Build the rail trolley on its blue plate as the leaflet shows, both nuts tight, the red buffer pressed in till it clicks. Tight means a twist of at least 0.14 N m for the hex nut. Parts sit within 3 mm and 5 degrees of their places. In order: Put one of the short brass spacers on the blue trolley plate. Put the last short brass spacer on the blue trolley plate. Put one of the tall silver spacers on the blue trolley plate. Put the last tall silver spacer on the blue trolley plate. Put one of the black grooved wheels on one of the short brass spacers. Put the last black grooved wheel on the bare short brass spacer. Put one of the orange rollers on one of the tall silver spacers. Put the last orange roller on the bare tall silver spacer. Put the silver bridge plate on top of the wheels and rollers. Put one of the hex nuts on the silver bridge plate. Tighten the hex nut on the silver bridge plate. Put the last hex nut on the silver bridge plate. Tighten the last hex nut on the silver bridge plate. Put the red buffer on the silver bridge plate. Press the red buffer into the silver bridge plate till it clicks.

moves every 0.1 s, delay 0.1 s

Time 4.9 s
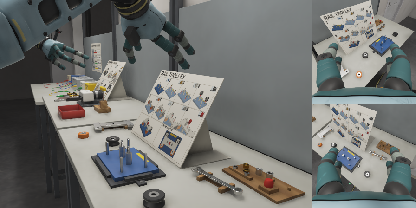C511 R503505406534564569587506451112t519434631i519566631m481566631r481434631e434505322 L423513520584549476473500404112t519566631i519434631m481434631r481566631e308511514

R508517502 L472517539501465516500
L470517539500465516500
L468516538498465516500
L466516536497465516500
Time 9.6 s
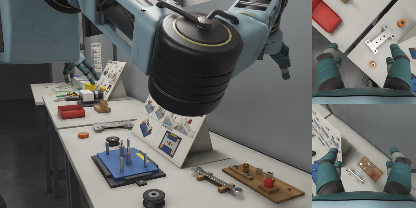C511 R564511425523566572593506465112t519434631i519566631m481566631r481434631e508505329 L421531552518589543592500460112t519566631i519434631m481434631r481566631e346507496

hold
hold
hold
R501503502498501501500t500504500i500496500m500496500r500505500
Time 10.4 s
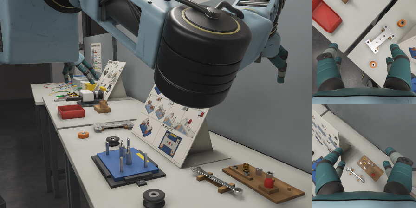C511 R564517428523572565592505461091t519447631i519554631m481554631r481446631e513500331 L421531552518588543592500460112t519566631i519434631m481434631r481566631e346507496

R508557521482508506500t500511500i500489500m500489500r500511500e526501531
R508561522481509507500t500511500i500489500m500489500r500511500e521517544
R507561524480508508500t500511500i500490500m500489500r500511500e517526554
R505560526480508508500t500511500i500489500m500489500r500511500
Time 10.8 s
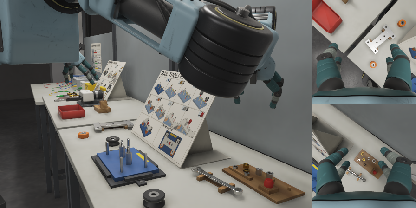C511 R567535434522584549588504453068t519459631i519543632m481543632r481457632e519501338 L421531552518588543592500460112t519566631i519434631m481434631r481566631e346507496

R504560527480508508500t500512500i500489500m500489500r500511500
R503560528480508508500t500512500i500489500m500489500r500511500
R503560527481508509500t500511499i500488499m500488499r500512499
R502558523483507509500t500506499i500489499m500489499r500511499
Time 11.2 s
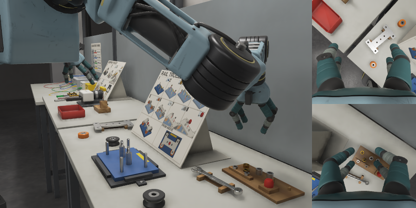C511 R569555442516595527583502445042t519473632i519531632m481531632r481470632e523509358 L421531552518588543592500460112t519566631i519434631m481434631r481566631e346507496

R501554519485506508500t500504500i500494500m500494500r500506500
R500542512i500495500m500496500r500504500
R499530505t500506499i500492498m500492498r500508498
R498517501t500501500i500499500m500499500r500501500
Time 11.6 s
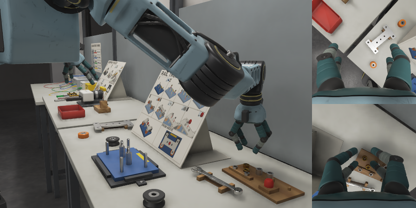C511 R570572448508599511580500439028t519479631i519522631m481522631r481478631e523512377 L421531552518589543592500460112t519566631i519434631m481434631r481566631e346507496

Rt500499500i500500501m500499500
R499502499500500500500i500502501m500502501r500498501
hold
hold
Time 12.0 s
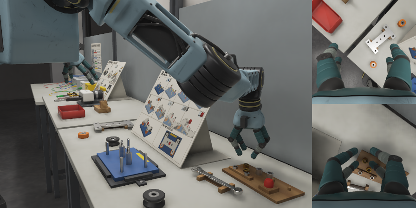C511 R570575448508599511579500439026t519479631i519521631m481521631r481479631e523512379 L421531552518588543592500460112t519566631i519434631m481434631r481566631e346507496

hold
R499504497
R499508495
R499515493
R499518493e494506502
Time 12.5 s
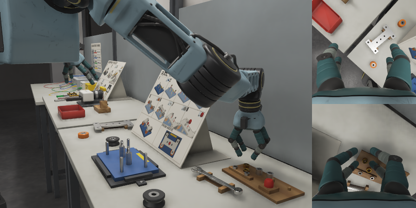C511 R570577448508599511579500439026t519479631i519521631m481521631r481479631e522513379 L421531552518588543592500460112t519566631i519434631m481434631r481566631e346507496

R499518495e494506503
R499514497
R499508499500500499500
hold
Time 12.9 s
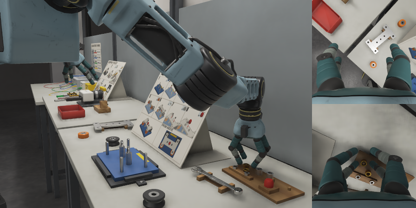C511 R570582447508599511579500439026t519479631i519521631m481521631r481479631e521514379 L421531552518589543592500460112t519566631i519434631m481434631r481566631e346507496

hold
Rr500499500
hold
hold
Rt500505500i500494500m500495500r500504500
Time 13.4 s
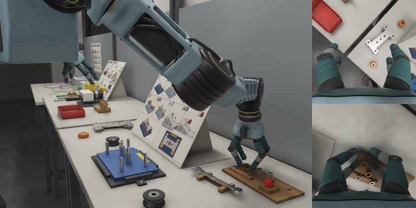C511 R569582447509599510579499439026t519479631i519521631m481521631r481479631e521514380 L421531552518589543592500460112t519566631i519434631m481434631r481566631e346507496

R500502498
R499502498t500505500i500494500
Rt500505500i500494500m500495500r500504500
Rt500505500i500494500m500495500r500504500
Rt500505500i500494500m500495500r500504500
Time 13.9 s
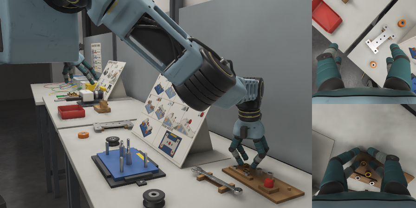C511 R570582446509599510580499439012t519486631i519514631m481519631r481483631e521514379 L421531552518588543592500460112t519566631i519434631m481434631r481566631e346507496

Rt500505500i500494500m500494500r500504500
Rt500505500i500494500r500499500
Rt500505500i500495500m500494500r500499500
Rt500505500m500494500
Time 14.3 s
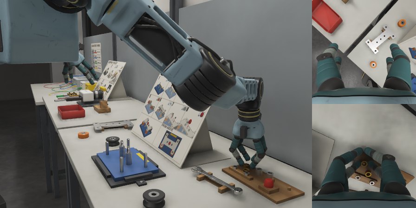C511 R569582446509599510580499439000t519491631i519508631m481517632r481485631e521514379 L421531552518588543592500460112t519566631i519434631m481434631r481566631e346507496

Rm500494499
Rm500493499
Rm500493499
Rt500503499i500495498m500496499r500502500
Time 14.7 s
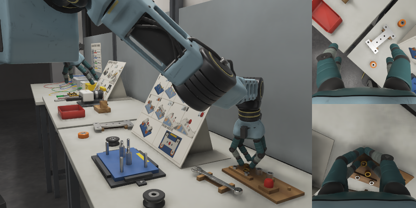C511 R570582446509599510580499439000t519494632i519507632m481515632r481484631e521514379 L421531552518588543592500460112t519566631i519434631m481434631r481566631e346507496

Rt500506497i500490496m500492497r500507498
Rt500508496i500487494m500489495r500511496
hold
Rm500490496
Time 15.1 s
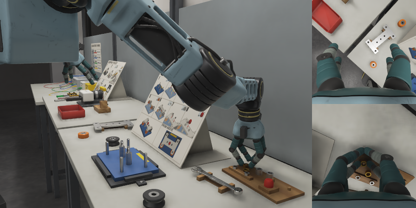C511 R569582446509599510580499439000t519495631i519506632m481513631r481485631e521515379 L421531552518588543592500460112t519566631i519434631m481434631r481566631e346507496

hold
Rr500509497
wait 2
R500500499
R500498499
R500492498
R499485497
R494478494
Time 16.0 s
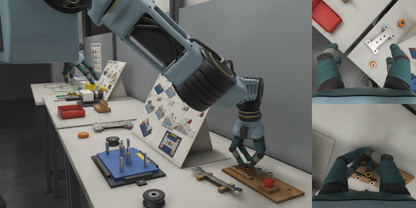C511 R569582446509599510580499439000t519495631i519506632m481513631r481485631e521514379 L421531552518589543592500460112t519566631i519434631m481434631r481566631e346507496

R486475488500499500500
R474472479500497500500
R462471471500496501500
R451471468500494501500e494498450
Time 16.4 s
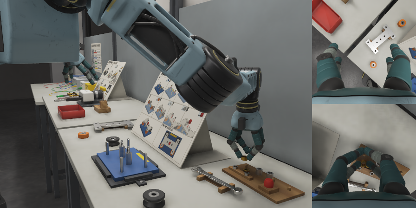C511 R566574444509599511580499440000t519495631i519506632m481513631r481485631e522514372 L421531552518589543592500460112t519566631i519434631m481434631r481566631e346507496

R444471470500492501500e492496454
R438472477499489501500
R435472486499487501500
R433475499499485502500
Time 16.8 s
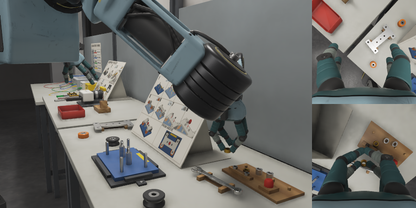C511 R546563434509599512586499448000t519495631i519506632m481513631r481485631e519512353 L421531552518589543592500460112t519566631i519434631m481434631r481566631e346507496

R433477511499484502500
R435481523499482501500
R437485532499480501500e496518536
R439490539500478501500e496518546
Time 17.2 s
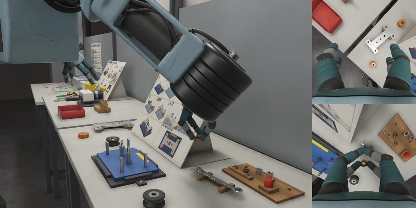C511 R527557437506599513593499463000t519495631i519506632m481513631r481485631e518513354 L421531552518589543592500460112t519566631i519434631m481434631r481566631e346507496

R441493543500476501500e500511551
R442496544500474501500e502505553
R443499544500472501500e504498555
R442504543500470501500e498498555
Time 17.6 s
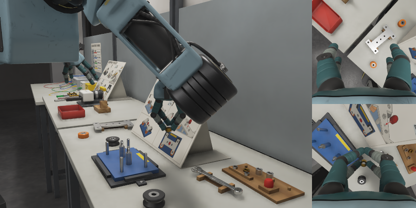C511 R508554451503599513599499488000t519495631i519506632m481513631r481485631e518517370 L421531552518588543592500460112t519566631i519434631m481434631r481566631e346507496

R441507542501468501500e491500554
R440511539501466501500
R443514536501466501500
R454518529501469500500
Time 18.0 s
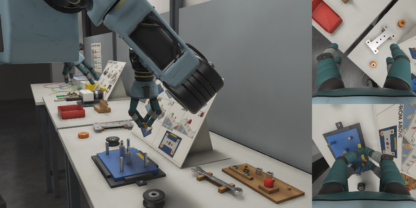C511 R486557467497599512596499528000t519495631i519506632m481513631r481485631e515517393 L421531552518589543592500460112t519566631i519434631m481434631r481566631e346507496

R466521521501475501500
R480522511501484501500
R491520504
R497514500
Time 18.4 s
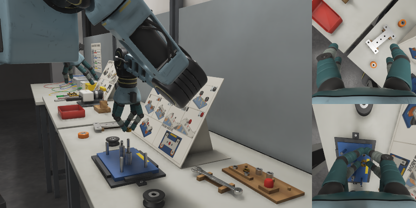C511 R475563474494599511585500553000t519495631i519506632m481513631r481485631e511518399 L421531552518589543592500460112t519566631i519434631m481434631r481566631e346507496

R500508499
hold
hold
hold
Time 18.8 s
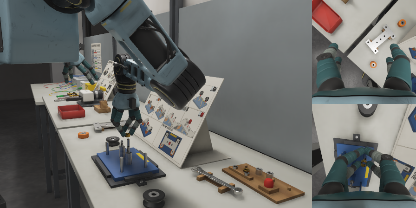C511 R475566475493599511584500554000t519495631i519506632m481513631r481485631e511518399 L421531552518588543592500460112t519566631i519434631m481434631r481566631e346507496

hold
hold
hold
R500499498
hold
hold
R501500498
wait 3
